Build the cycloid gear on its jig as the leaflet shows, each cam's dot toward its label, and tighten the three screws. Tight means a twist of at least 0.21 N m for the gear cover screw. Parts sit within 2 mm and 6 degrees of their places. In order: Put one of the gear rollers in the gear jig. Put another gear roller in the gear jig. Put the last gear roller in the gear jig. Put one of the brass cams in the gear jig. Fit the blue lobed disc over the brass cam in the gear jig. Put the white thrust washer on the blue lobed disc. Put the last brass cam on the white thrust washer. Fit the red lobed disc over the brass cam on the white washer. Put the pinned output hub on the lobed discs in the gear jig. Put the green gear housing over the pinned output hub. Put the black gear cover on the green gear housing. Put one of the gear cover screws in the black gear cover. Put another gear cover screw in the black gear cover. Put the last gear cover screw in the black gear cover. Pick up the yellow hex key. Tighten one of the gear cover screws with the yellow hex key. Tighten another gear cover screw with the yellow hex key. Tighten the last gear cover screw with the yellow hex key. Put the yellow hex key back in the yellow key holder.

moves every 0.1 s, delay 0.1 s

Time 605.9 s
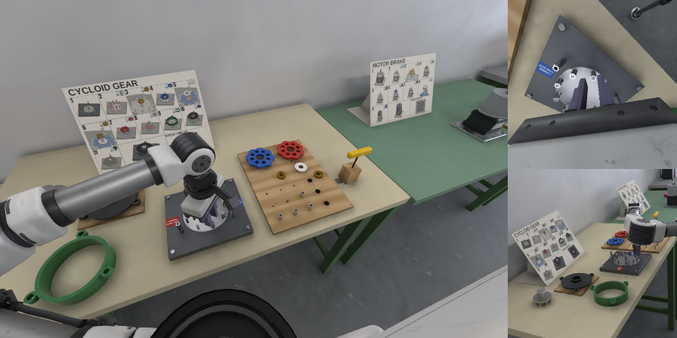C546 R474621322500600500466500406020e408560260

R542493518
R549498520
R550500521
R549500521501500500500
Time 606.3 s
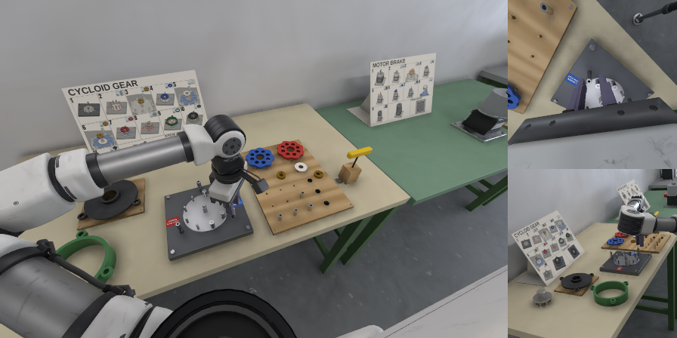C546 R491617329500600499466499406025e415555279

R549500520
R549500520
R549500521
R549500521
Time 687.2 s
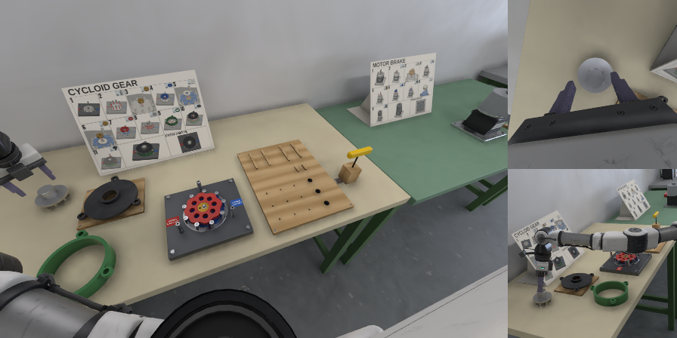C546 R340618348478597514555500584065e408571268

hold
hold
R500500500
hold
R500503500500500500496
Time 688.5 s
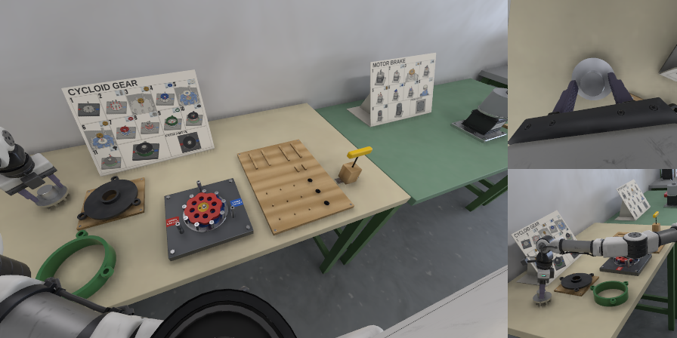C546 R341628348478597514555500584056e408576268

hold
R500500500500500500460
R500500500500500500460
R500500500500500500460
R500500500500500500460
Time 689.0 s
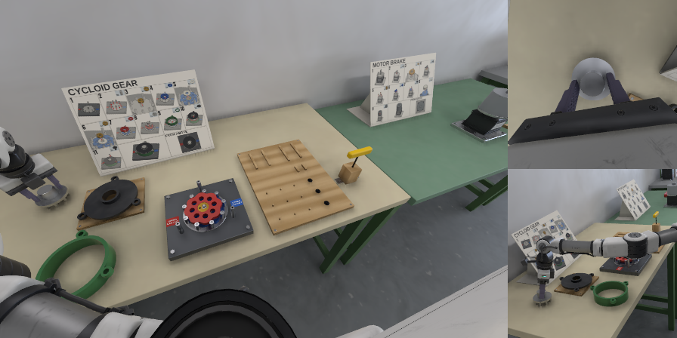C546 R341628348478597514554500584044e408576268

R500500500500500500460
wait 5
R500488500
R502475500
R509459499
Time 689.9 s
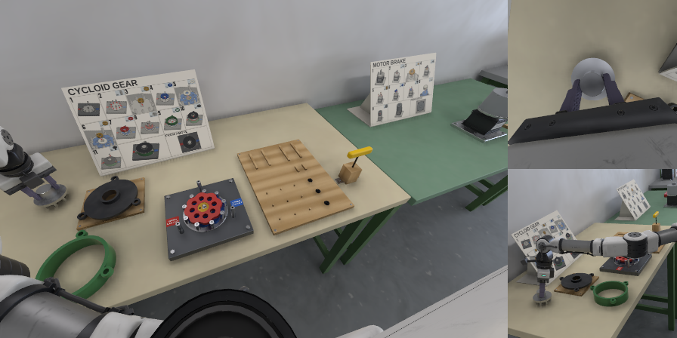C546 R341626348478597514554500584039e408575267

R520452497501502500500
R534461496500503500500
R546477494500503500500
R554490494500504500500
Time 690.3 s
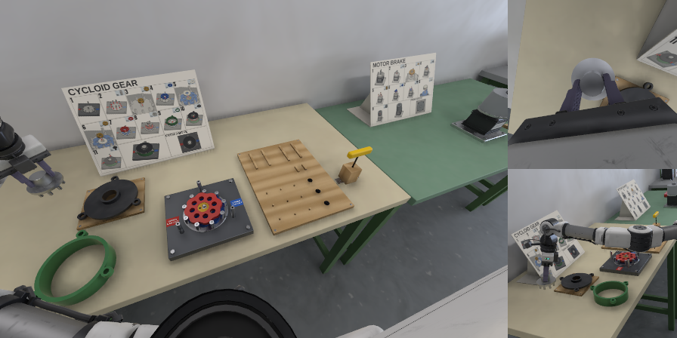C546 R352610347478597514557500582039e408567262

R556495493500504500500
R557498493500504500500e498502475
R556498493500504499500e499503479
R556498493500504499500e500500483
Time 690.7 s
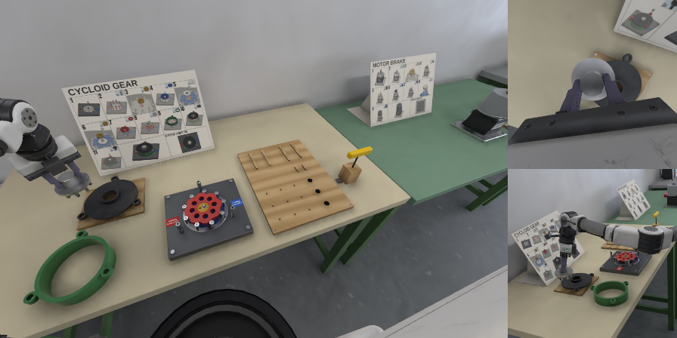C546 R375609344479596516562500579039e406566248

R556498493500504499500e501496485
R557498494500504500500e501496490
R557498494500504500500
R557498494500505500500
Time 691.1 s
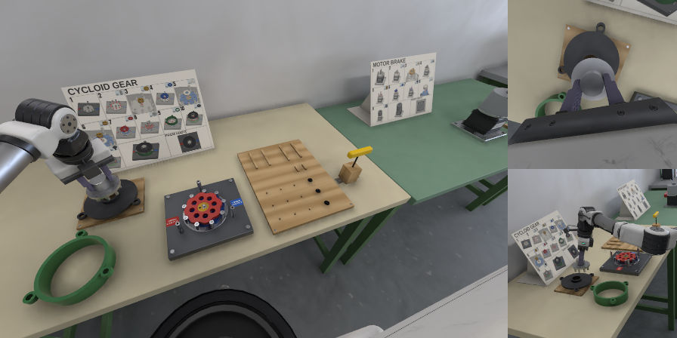C546 R399609342480597517566500575039e407565242

R556498493500505499500
R556498493500504499500
R556498494500504500500
R556498494500504500500
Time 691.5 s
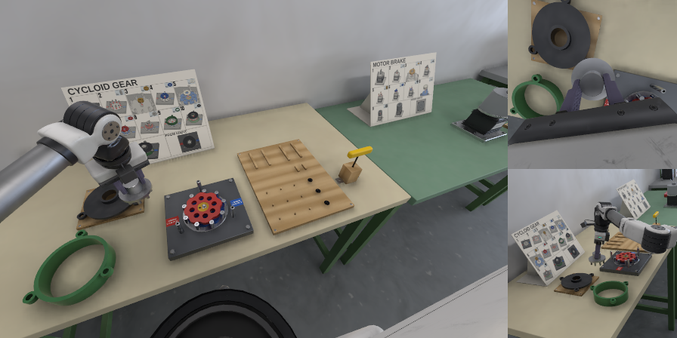C546 R419609339482597518570500571039e407564242

R556498494500504500500
R556498494500504500500e500495519
R557498494501504500500
R555500494501504500500
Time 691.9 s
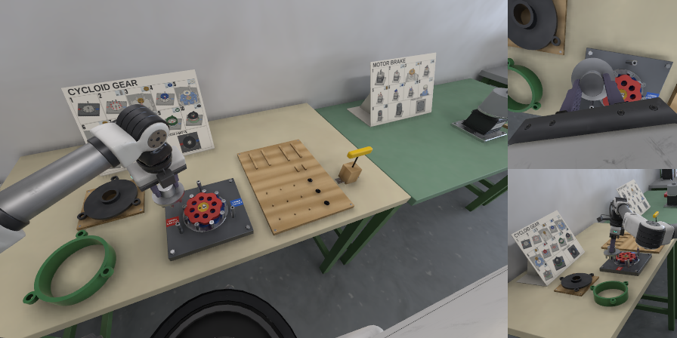C546 R446609337482597519575501566039e407561248

R550502494500504500500
R536508496
R521513498500501499500
R508510499500501499500
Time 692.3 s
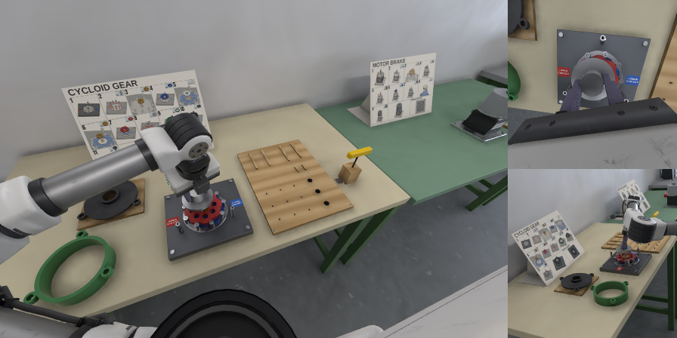C546 R464612335483596520578501563039e409559259

hold
hold
hold
R501501499
R501504499
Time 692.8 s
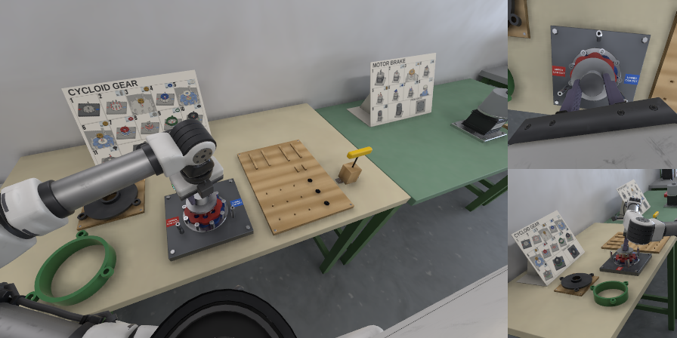C546 R465614334484597520578500562039e409560260

R501505499
R501503500
R500501500
hold
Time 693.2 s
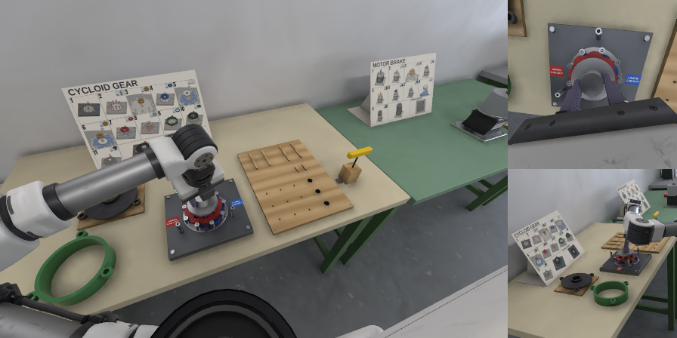C546 R466617334484597520578500562039e408561261

hold
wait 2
R501501500
R501505500
R501506500
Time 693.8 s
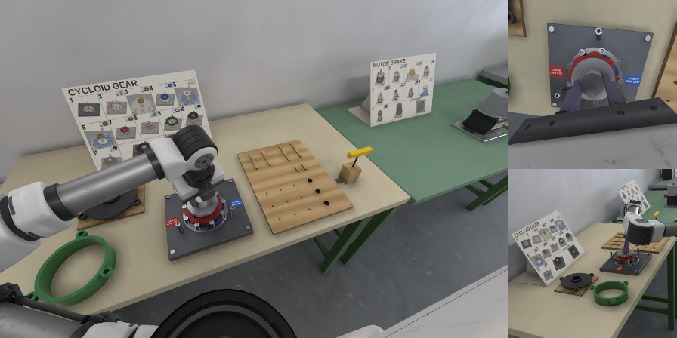C546 R465618334484597520578500562039e408561261

R501504500
hold
hold
hold
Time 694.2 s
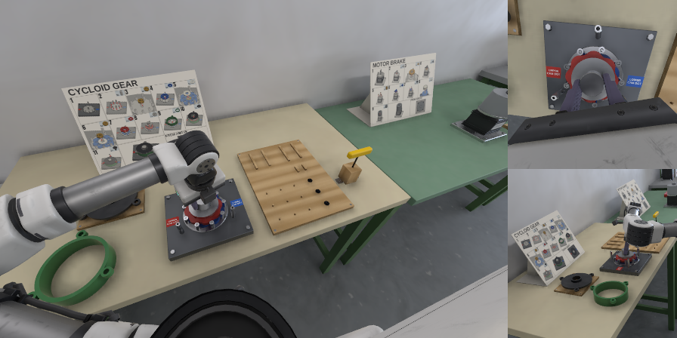C546 R466620334484597520578500562039e408562261

R500500500
R500504500500500500514
R500503500500500500513
hold
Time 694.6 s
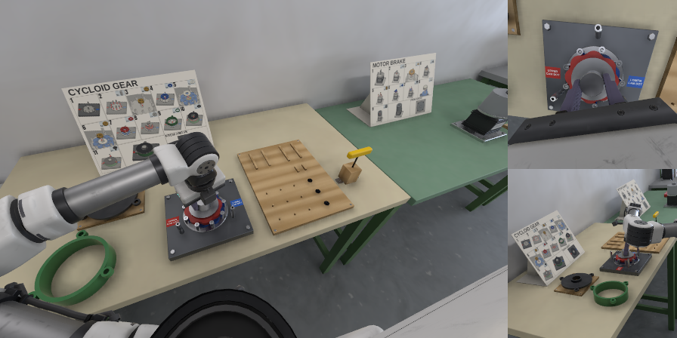C546 R466621335484597520578500562039e408563262

hold
hold
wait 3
R500489500
R498479498500500500497
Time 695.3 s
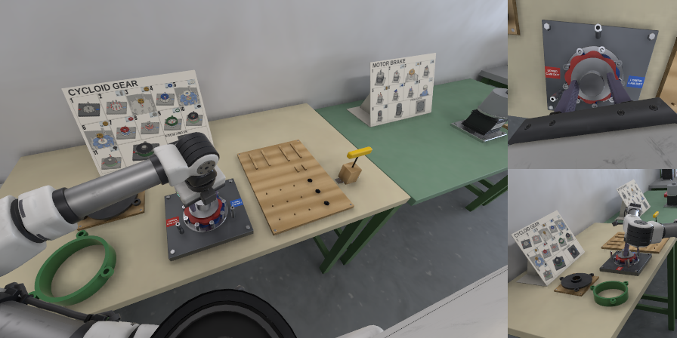C546 R466621335484597520578500562052e408563262

R485480492499499499507
R469487485497499497490
R458493479496499496496e495513452
R454497476495499496492
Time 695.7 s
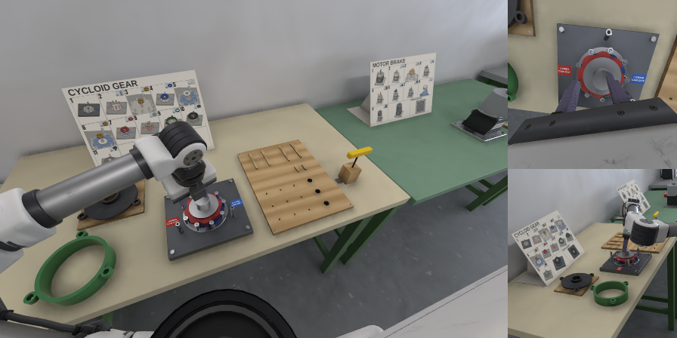C546 R459614331485597518578500563049e407561253

R453500476495499496500
R452501476495499496495
R452501476495499496500
R452500475495499496496
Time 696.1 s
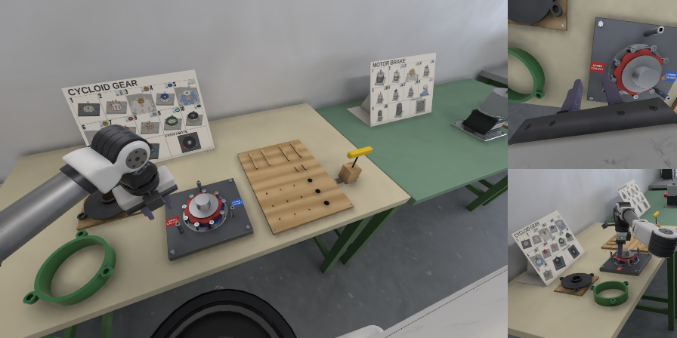C546 R439613321491599512577499564037e407567232

R452500475495499497500
R453502476495499497497
R457511479495499497500
R463520482496499497500e503515487
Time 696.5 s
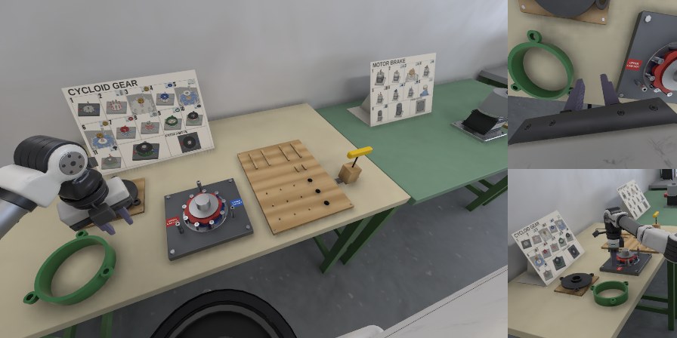C546 R419614311497600504576499565030e410569219

R476524488
R490523495499499500500
R498514499
hold
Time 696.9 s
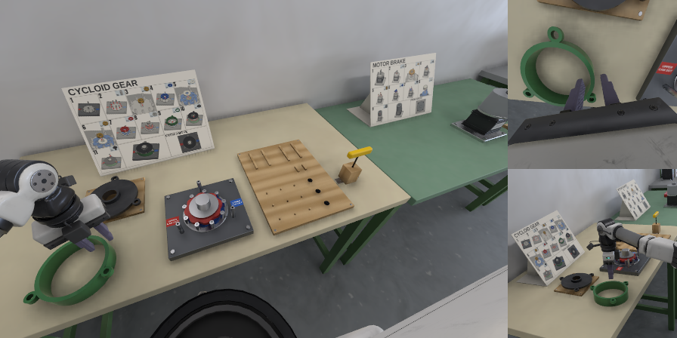C546 R408623305500600501575499566030e411575215

hold
hold
R499508501
R498517502
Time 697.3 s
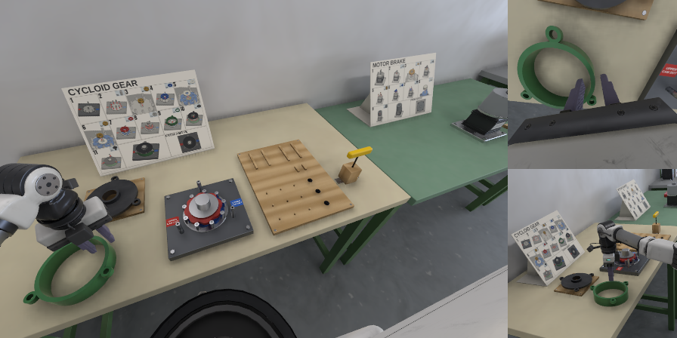C546 R408624305500600500575500566030e411576215

R499520502
R500518501
R500511500
hold
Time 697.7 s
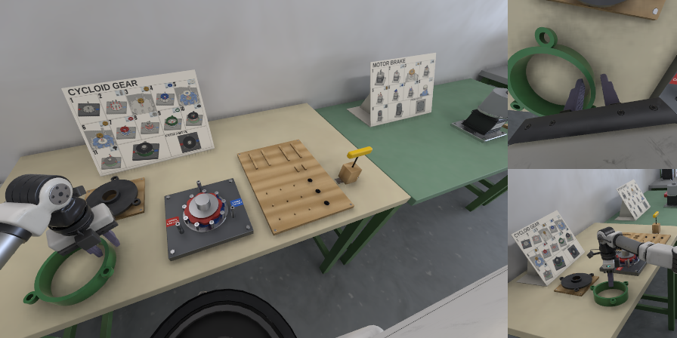C546 R407632306500600500575500566030e411579215

hold
R500500500500500500470
hold
hold
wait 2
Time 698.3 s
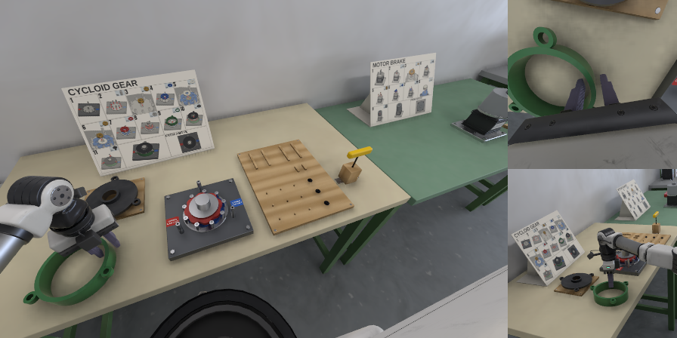C546 R407633306500600500575500566029e411580215

hold
hold
hold
R500488500
R501474500
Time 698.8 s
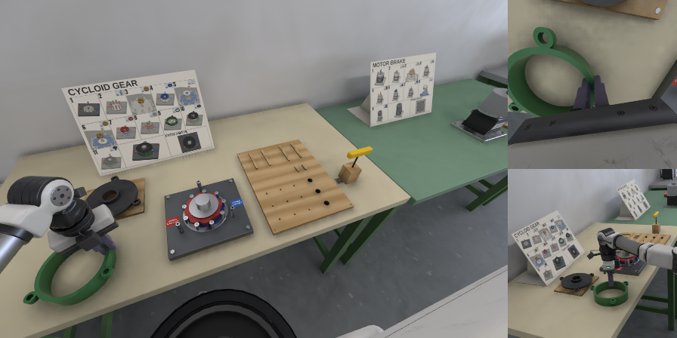C546 R407633306500600500575500566009e411580215

R502459501
R507451503
R519454510499501501500e500458513
R531464518e499459520
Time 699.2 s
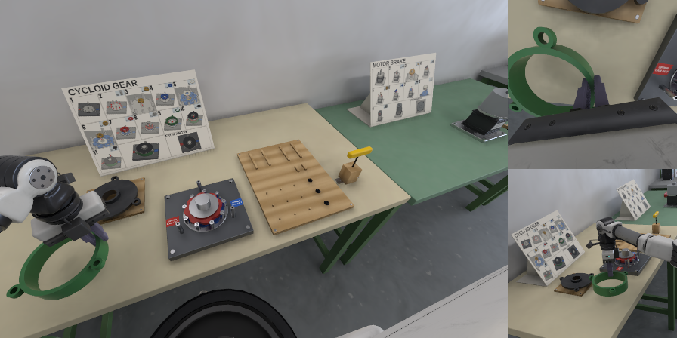C546 R409618306500600501575499566009e411572216

R542479524
R547492526
R548498527
R549499527
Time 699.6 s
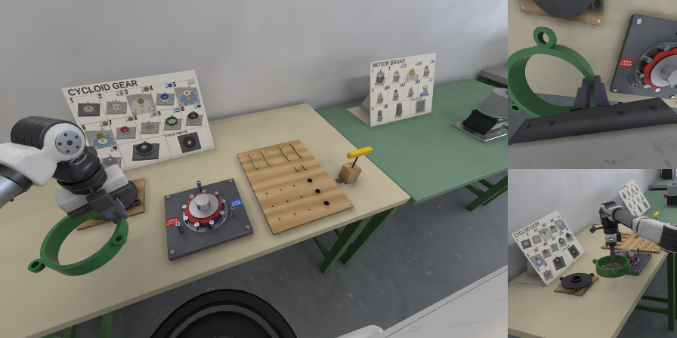C546 R425608316500600500575500566009e410560227

R549499526
R549499527
R548499527
R549499527e504495552
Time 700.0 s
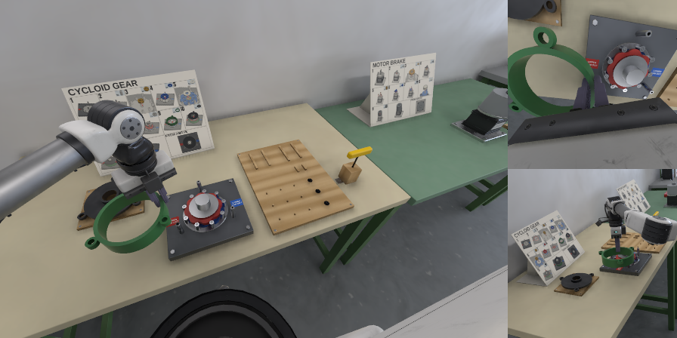C546 R446608327500600500575500566009e409555245

R549499526499501500500e506502555
R548500527e511499555
R546502526e515496552
R542504523
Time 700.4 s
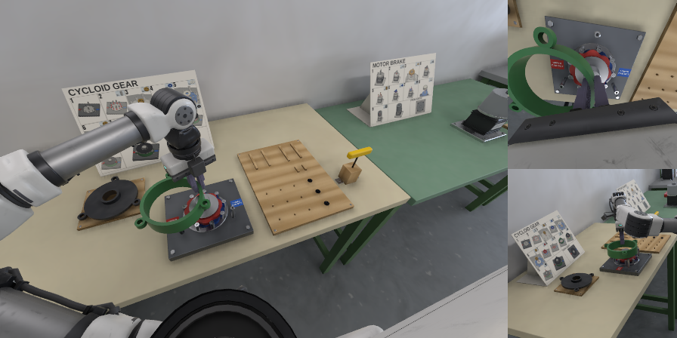C546 R467608339501600500576500565009e411554267

R528511515
R511518506
R501513501
hold
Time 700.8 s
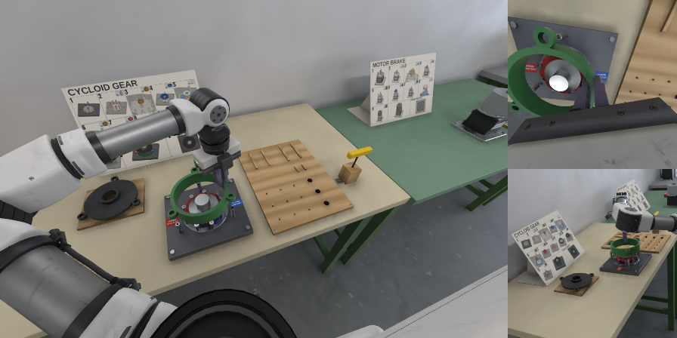C546 R479612346501600500576499565009e416555280

hold
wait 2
R500499499499500502500
R499499499
hold
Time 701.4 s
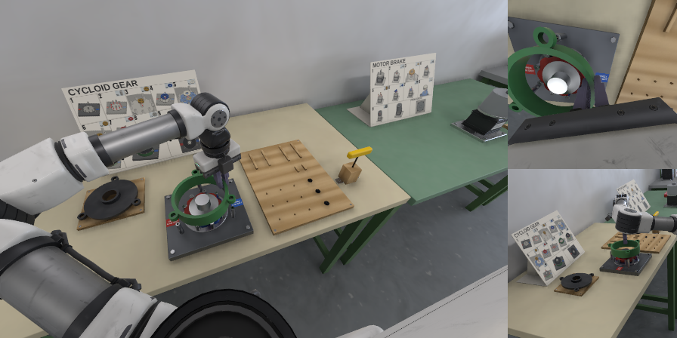C546 R479614346500600500576500565009e416555281

hold
hold
hold
R500506499
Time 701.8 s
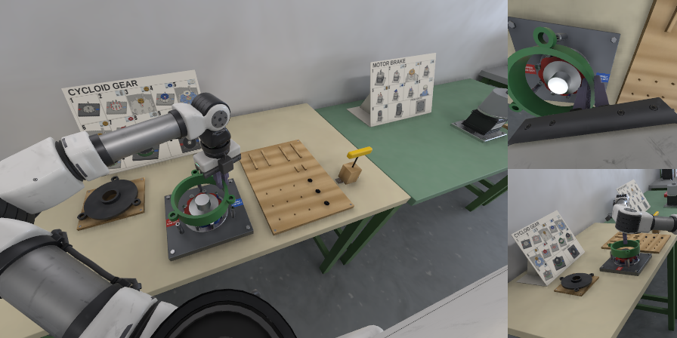C546 R479615346500600500576500565009e416555281

R501513499
R501516500
R500515500
R500512499
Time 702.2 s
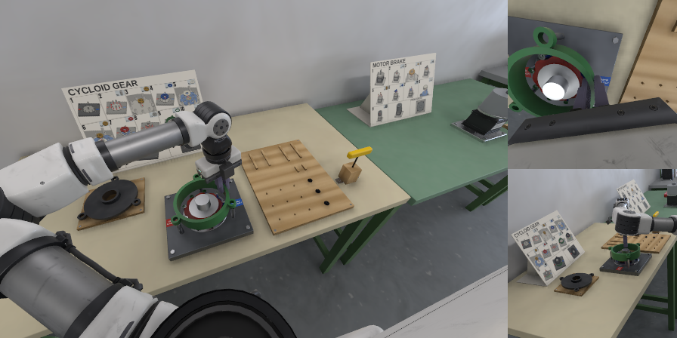C546 R479620346500600500576500565009e416557281

R500507499
R500503500
hold
hold
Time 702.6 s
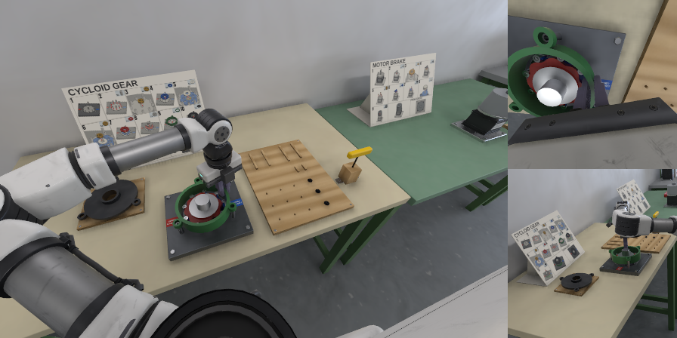C546 R479624346500600500576500565009e415559282

hold
R499501499
R499504499499500501500
R500505499
R500505500
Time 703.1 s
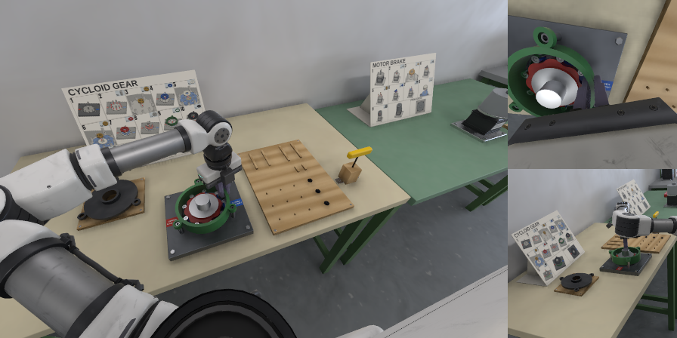C546 R479625345500600499576501565009e415559282

R500505500
R499506500500500500515
R500504500500500500506
hold
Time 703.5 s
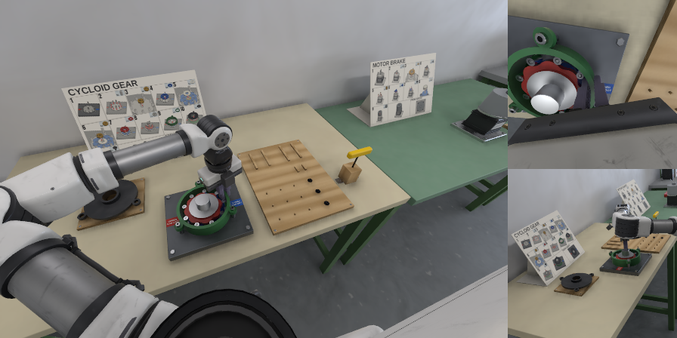C546 R479628346500600500576500565009e415561282

hold
hold
hold
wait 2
R500489500
